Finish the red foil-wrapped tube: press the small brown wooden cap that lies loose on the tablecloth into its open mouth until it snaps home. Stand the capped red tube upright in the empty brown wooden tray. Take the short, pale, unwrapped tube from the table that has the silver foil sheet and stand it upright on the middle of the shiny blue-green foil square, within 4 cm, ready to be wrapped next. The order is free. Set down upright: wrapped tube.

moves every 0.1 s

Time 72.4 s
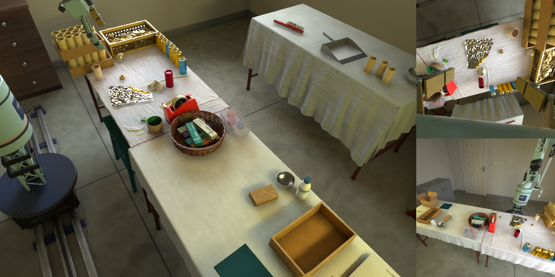C547 R369675585527594522480483597176e277504540

R500500500500500500460
R500506506499498500460
R499515516498494500460
R499523525496487500460
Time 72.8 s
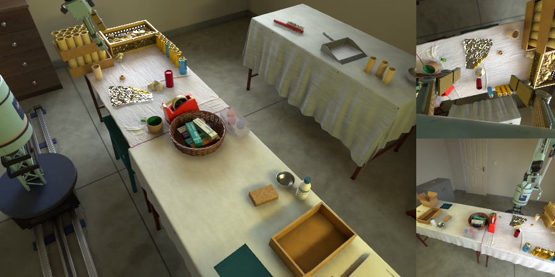C547 R369679589525594522474485595142e280505543

R499525528494480499460
R499524527493476498460
R500522524493475498460
R499520521494474499460
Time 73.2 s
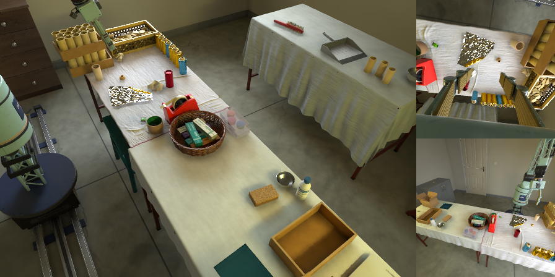C547 R369689600520596519442496582084e290511553

R499519520495474499469
R499520520495475499500
R499521519495475499500
R500521520495474499500
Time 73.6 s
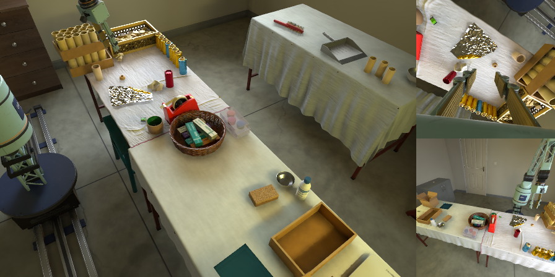C547 R369698608514598516416503554060e299517561

R499521519495474499500
R499522519495475499500
R499522518495475500500
R500523517496475500500
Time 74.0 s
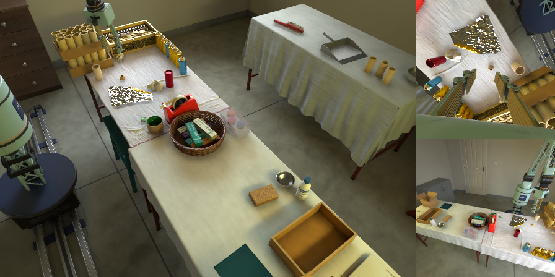C547 R369706615509599513403506522060e306524571

R499524517496475500500
R499524516496474499500
R499524516496474500500
R499525514496474500500
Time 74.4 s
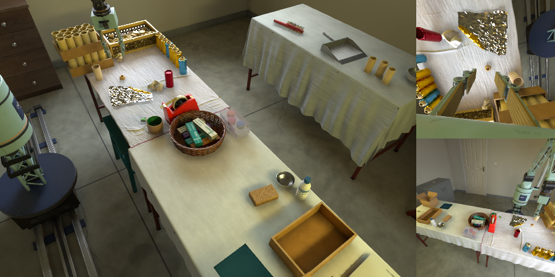C547 R368718623504600508403506478060e313532580

R500526513496475500500
R500528513496475500500
R499530512496475501500
R500537511497477501500
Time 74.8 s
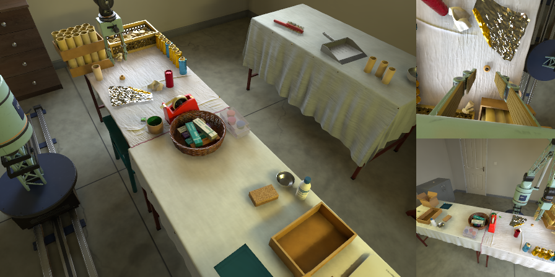C547 R368731628500600502418501443060e320542590

R500545509498482500500
R500544506499489500500
R499533502500495499500
R500516500
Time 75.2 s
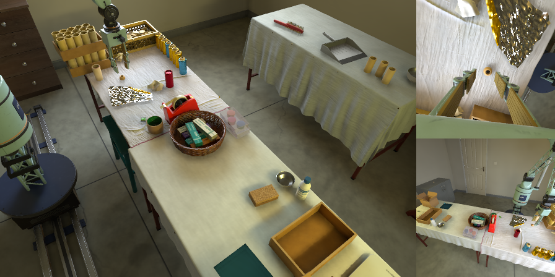C547 R368747630499600499427499432060e328555600

R500506500
hold
hold
R499501500
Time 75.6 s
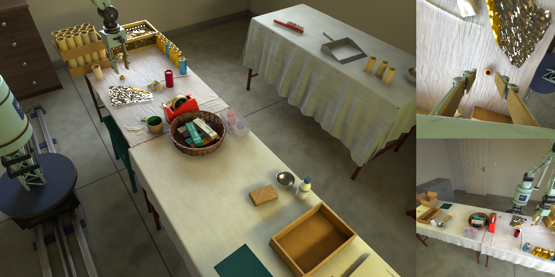C547 R368748630500600500427500432060e329556600

R493507499
R489514499
R490521499
R493524499
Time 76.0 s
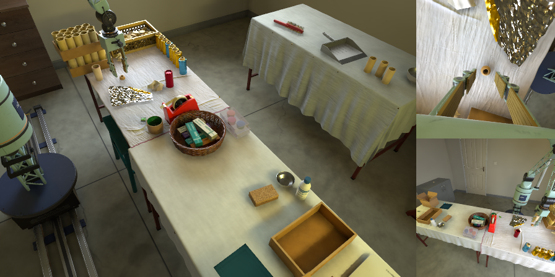C547 R364754630500600500427500432060e330559603

R497521499
R499514500
R500506500
hold
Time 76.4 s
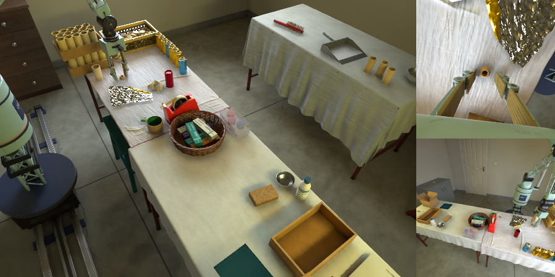C547 R364760630500600500427500432060e333564605

hold
R500500500
R500501500500500500468
hold
hold
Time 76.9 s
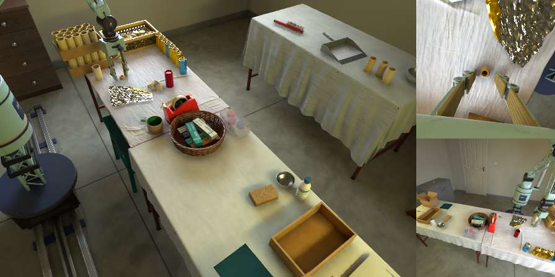C547 R364760630500600500427500432060e333564605

hold
hold
hold
hold
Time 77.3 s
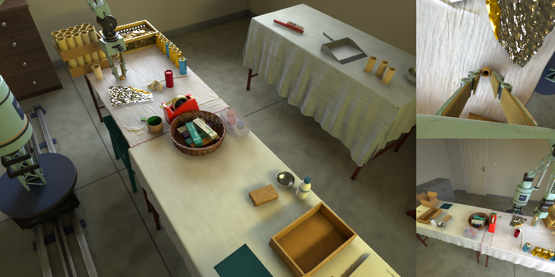C547 R364760630500600500427500432034e333564605

hold
R500486500500500500493
R500471500
R500453500500496501500
R504444500499492501500
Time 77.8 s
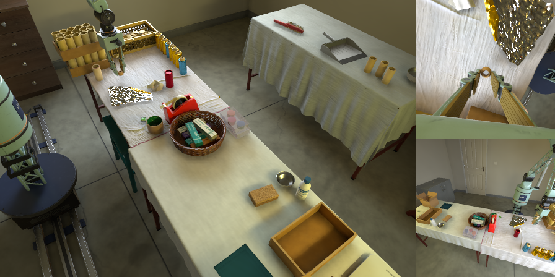C547 R364749630501600501428502431034e327555601

R513440498499485501500
R524443496499479501500
R538455493499475501500
R551466491499475501500
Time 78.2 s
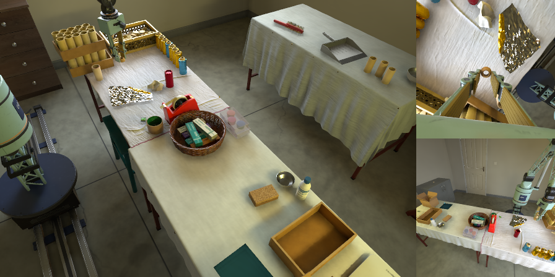C547 R373725628500600501450501413034e320542589

R560481490499475500500
R564492489499474500500
R566498489500474499500
R567501488500474498500
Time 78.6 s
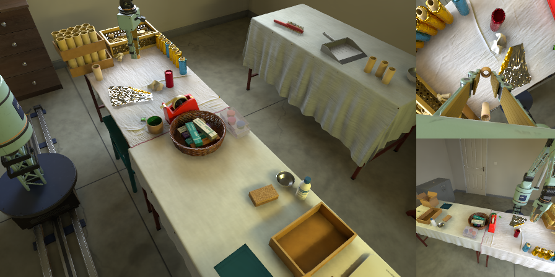C547 R399719624497600500486499401034e332548583

R566502488501473497500
R566502489501473497500
R565502489500475497500
R565504488500478497500
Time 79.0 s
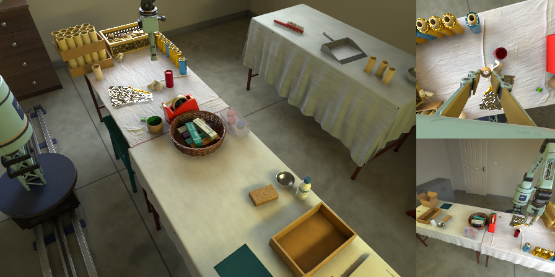C547 R426719619497600500524501403034e346560579

R562509489500485497500
R556514490501493497500
R538519493
R520519496500499497500
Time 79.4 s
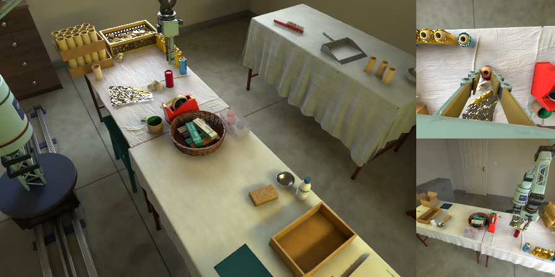C547 R448724614497600500538501407034e358576576

R507512499
hold
hold
hold
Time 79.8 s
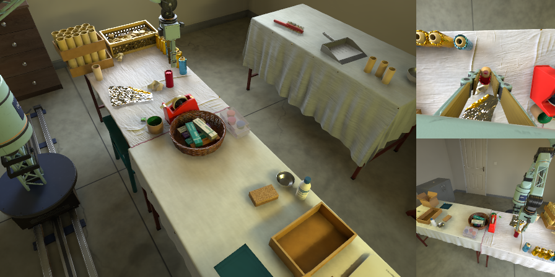C547 R449727614500600500538500408034e359577577

R496501496
R492501493
R490500492
R492499493
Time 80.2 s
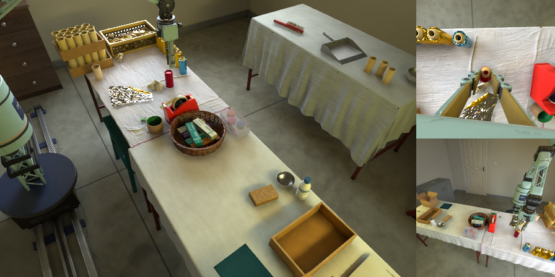C547 R447727612500600500538500408034e357574575

R495500496
hold
hold
hold
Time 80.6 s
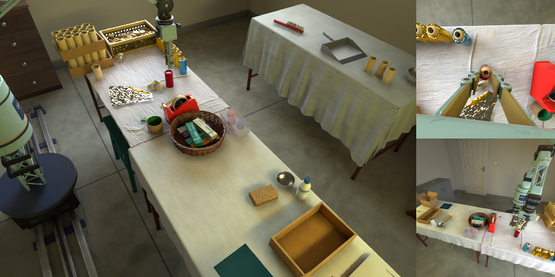C547 R445727611500600500538500408034e357573575

R495504498
R489508496
R488511496
R490511497
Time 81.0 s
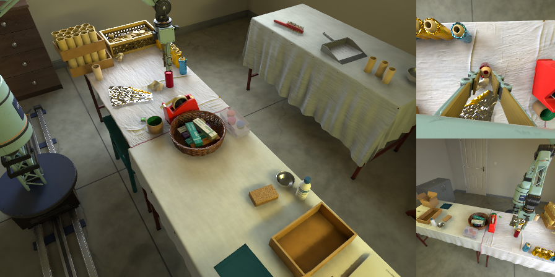C547 R443729610500600500538500408034e356572575

R494510499
R498507500
R500504500
hold
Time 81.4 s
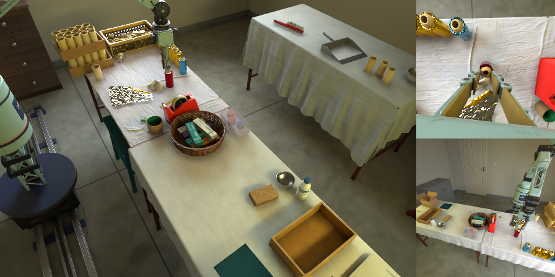C547 R441733609500600500538500408034e357573575

hold
hold
R500502500
R499505500
R499506500
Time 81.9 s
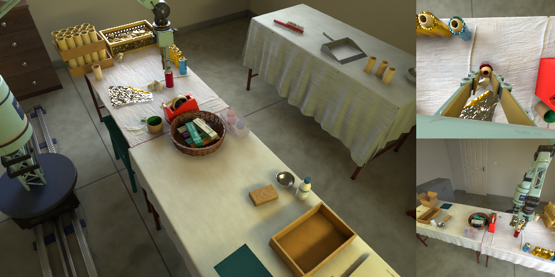C547 R441734609500600500538500408034e357573575

R500505500
hold
hold
hold
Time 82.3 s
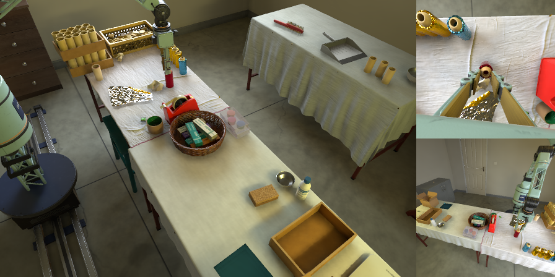C547 R441735609500600500538500408034e358574576

R500501500500500500515
R500501500500500500509
hold
hold
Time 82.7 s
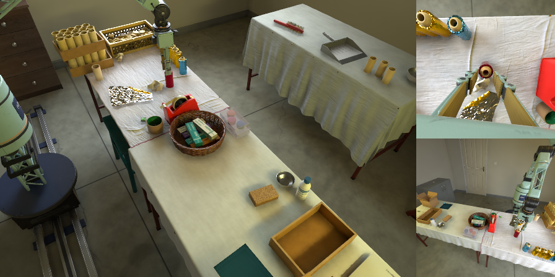C547 R441735609500600500538500408045e358574576

hold
hold
R500499500
R500494500
R500488500500500500470
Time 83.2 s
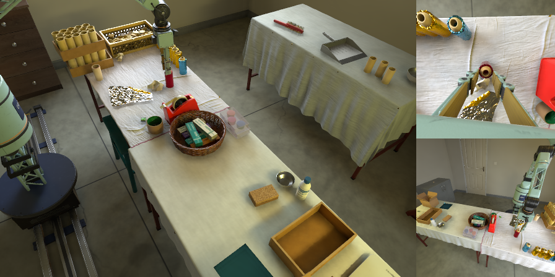C547 R441735609500600500538500408043e357574575

R500490500
hold
hold
hold
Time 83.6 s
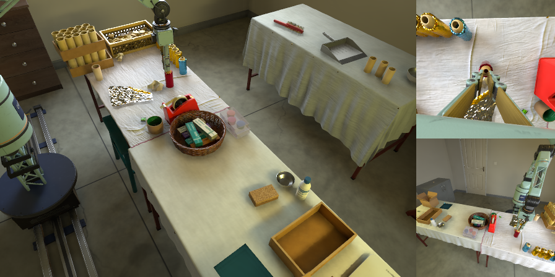C547 R441732609500600500538500408013e357572575

hold
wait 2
R500501500
R500503500
R500505500
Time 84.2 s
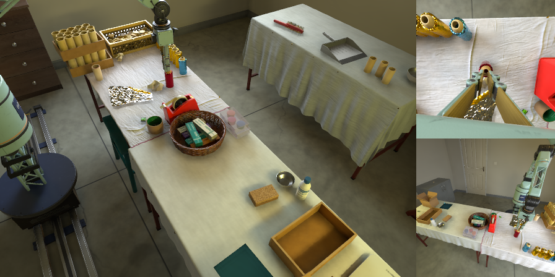C547 R441733609500600500538500408013e357573575

R500505500
R499505500
R499507500
hold
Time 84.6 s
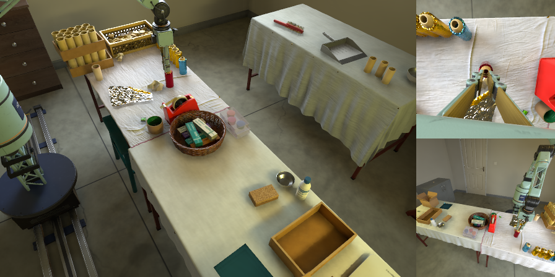C547 R441733609500600500538500408013e357573575

R500500500
hold
hold
hold
hold
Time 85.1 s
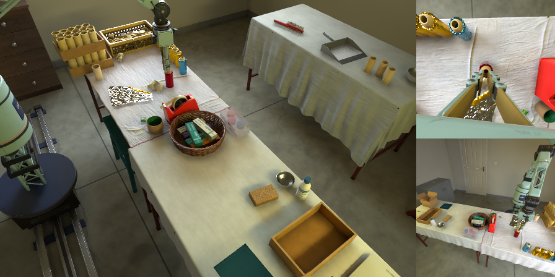C547 R441733609500600500538500408013e357573575

hold
R500499500500500500540
R500498500500500500540
R500498500500500500540
R500499500500500500540
R500499500500500500540
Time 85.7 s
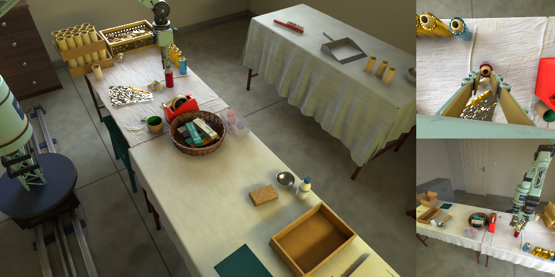C547 R441733609500600500538500408038e357573575

R500499500500500500534
hold
hold
hold
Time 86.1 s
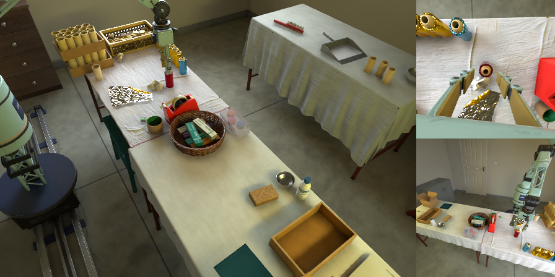C547 R441732609500600500538500408071e357573575

R499508500503500493500
R498516500506500486500
R497517499508500482500
R499515499508500481500
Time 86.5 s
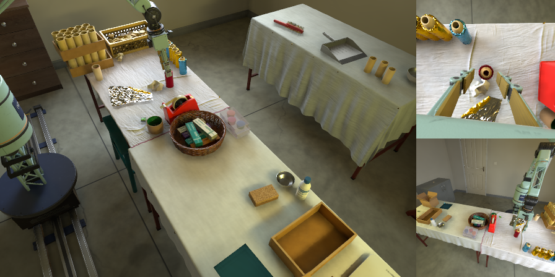C547 R440738609515599506538500408071e354567574

R499513499508500480500
R498512500508500480500
R498513500508500483500
R498513499506500486500
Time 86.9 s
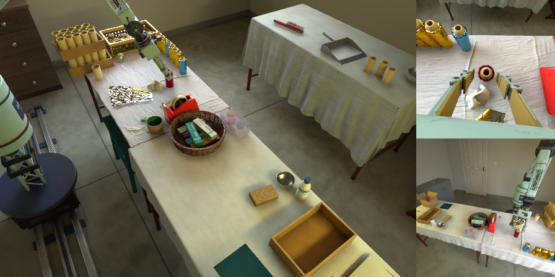C547 R440743609541590517538500408071e352565573

R498511499504500490500
hold
hold
hold
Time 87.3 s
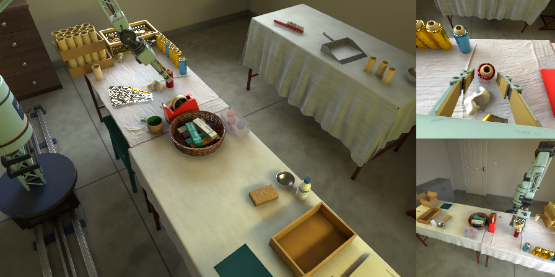C547 R439746609549585520538500408071e353567574

hold
R500501500500500500472
hold
R500500500
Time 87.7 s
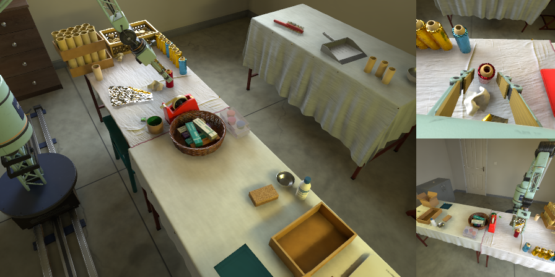C547 R439746609549585520538500408069e353567574

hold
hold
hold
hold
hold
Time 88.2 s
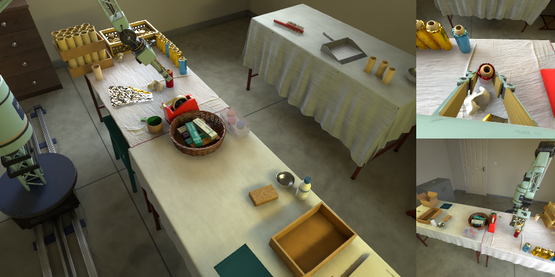C547 R439746609549585520538500408046e353567574

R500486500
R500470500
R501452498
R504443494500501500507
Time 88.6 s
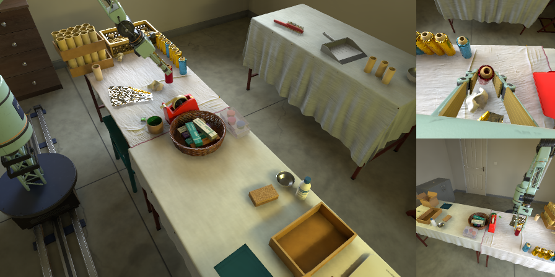C547 R440732608550584520538500408047e348558571

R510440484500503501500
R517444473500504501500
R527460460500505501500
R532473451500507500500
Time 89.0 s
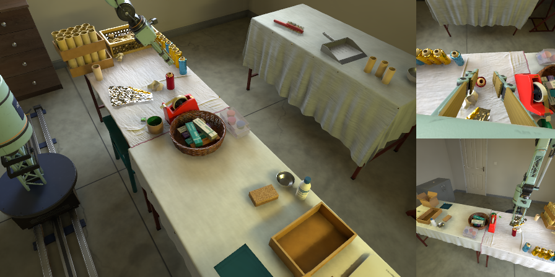C547 R448711596550585517532500405047e339545561

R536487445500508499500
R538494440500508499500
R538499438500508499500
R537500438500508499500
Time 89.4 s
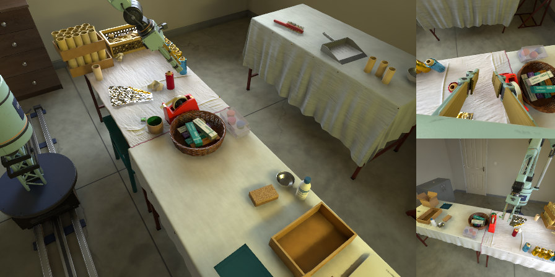C547 R462709573551585511521500402044e344546549

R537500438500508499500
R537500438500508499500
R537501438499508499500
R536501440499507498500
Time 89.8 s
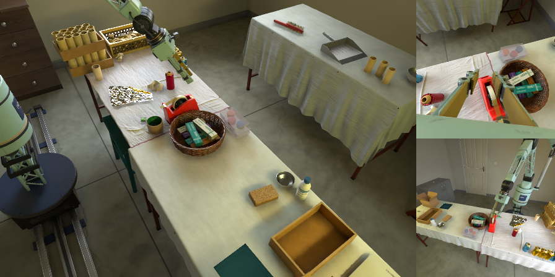C547 R477709548551586506510501401044e351551536

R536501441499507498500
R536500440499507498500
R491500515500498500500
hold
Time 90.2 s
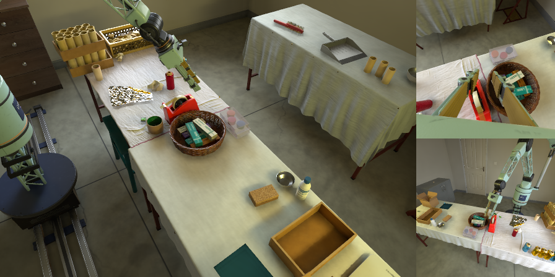C547 R482709541550586508509503400044e355556528

hold
hold
hold
R489501513500499500528
